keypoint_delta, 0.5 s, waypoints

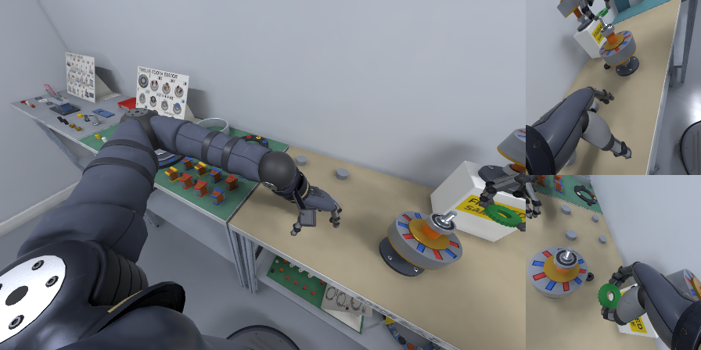R 516 319 221, -1 100 -1, -29 0 96, 47, tips 15 16 124, 23 78 125, 6 79 125, -10 41 56, -22 42 51. L 135 418 248, 2 100 -9, -96 0 -26, 96, tips 15 10 124, 24 -104 125, 6 -104 125, -10 -40 66, -21 -39 60. Base. Camera 521, 0 69 73, 100 0 0

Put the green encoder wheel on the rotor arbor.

R393460495492500513501500486t501518497i499491499m500491498r500501499l501499500 L500500500t500501500i500500500m500500500r500500500l500500500 B500500500
